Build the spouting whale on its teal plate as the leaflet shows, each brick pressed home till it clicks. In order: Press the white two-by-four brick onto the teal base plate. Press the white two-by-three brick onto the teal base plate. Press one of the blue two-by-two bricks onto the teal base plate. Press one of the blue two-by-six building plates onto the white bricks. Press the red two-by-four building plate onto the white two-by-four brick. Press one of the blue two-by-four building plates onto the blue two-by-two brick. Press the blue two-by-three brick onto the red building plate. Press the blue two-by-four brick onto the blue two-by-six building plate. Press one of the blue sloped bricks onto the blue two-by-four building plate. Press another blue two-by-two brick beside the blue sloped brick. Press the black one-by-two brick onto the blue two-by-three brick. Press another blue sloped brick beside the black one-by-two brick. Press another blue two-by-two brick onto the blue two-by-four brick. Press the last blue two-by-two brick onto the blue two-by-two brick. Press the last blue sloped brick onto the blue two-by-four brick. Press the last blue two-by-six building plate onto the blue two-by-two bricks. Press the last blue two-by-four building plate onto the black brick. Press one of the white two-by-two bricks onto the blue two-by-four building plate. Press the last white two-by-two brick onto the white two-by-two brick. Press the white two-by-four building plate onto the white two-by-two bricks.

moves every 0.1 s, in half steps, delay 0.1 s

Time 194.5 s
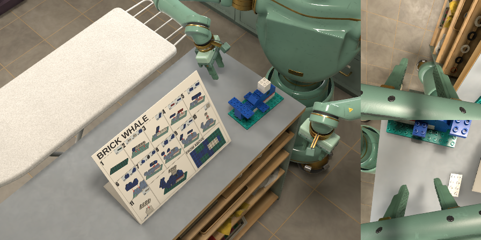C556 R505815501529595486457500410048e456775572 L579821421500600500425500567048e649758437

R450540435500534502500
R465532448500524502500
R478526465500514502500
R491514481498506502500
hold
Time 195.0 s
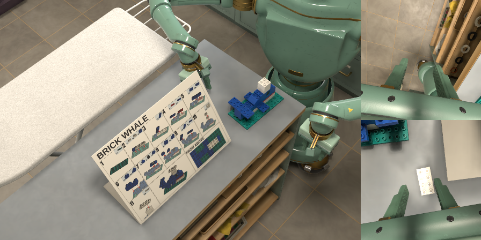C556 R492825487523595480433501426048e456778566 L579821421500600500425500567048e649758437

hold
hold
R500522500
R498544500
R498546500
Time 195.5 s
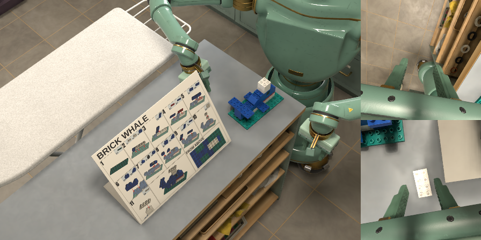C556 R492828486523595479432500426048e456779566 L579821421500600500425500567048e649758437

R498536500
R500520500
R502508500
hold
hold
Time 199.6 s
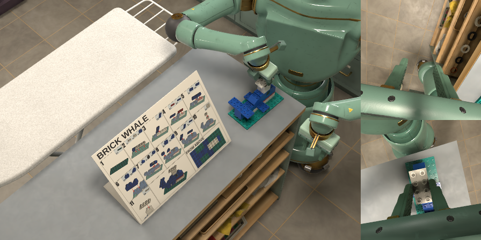C556 R546805485523595520566500425031e476767514 L579821421500600500425500567048e649758437

R498502502
R500504502
R502504502
R504506502
R502508502
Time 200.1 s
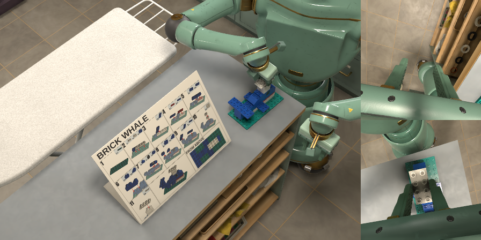C556 R546807485523595520566500425031e475768514 L579821421500600500425500567048e649758437

R500512502
R500514502
R500514502
hold
hold
R500506502
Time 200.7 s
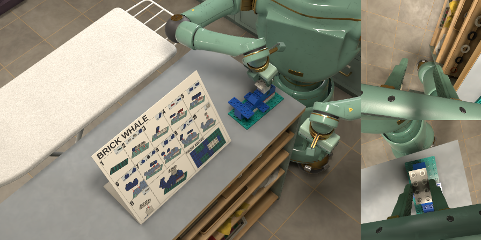C556 R546808485523595520566500425031e475769514 L579821421500600500425500567048e649758437

R500500502
hold
R500500502500500500517
hold
hold
hold
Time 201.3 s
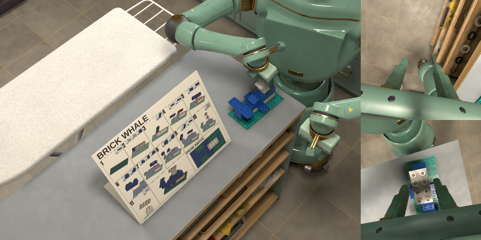C556 R546808485523595520566500425048e475769514 L579821421500600500425500567048e649758437

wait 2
R500480500498500504500
R500460500494500508500
R498442498487500513500
R496432498483500519500
R494428496483500521500
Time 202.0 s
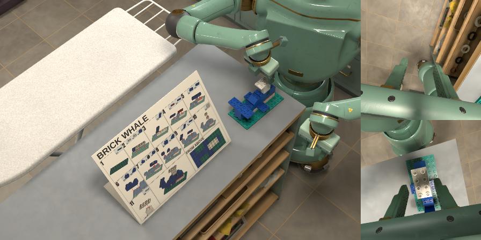C556 R545800484518597515566500425048e477761515 L579821421500600500425500567048e649758437

R496432498483500521500
R498444498485500517500
R498460498489500513500e519446517
R496478498494500508500e511462517
R498492500
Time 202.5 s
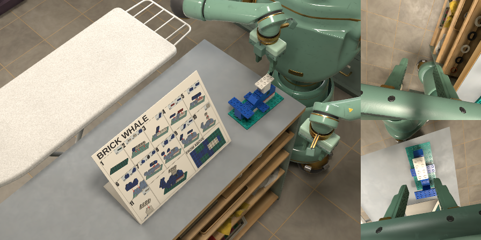C556 R544783483500600500566500425048e483741519 L579821421500600500425500567048e649758437

hold
hold
hold
hold
hold
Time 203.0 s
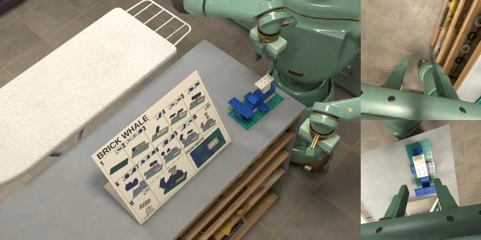C556 R544783483500600500566500425048e483741519 L579821421500600500425500567048e649758437

hold
hold
hold
hold
hold
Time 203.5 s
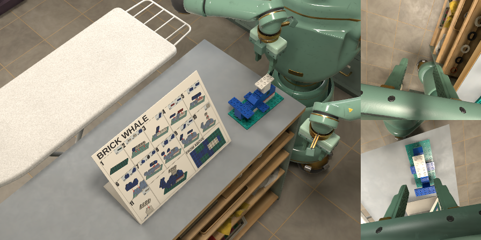C556 R544783483500600500566500425048e483741519 L579821421500600500425500567048e649758437

done
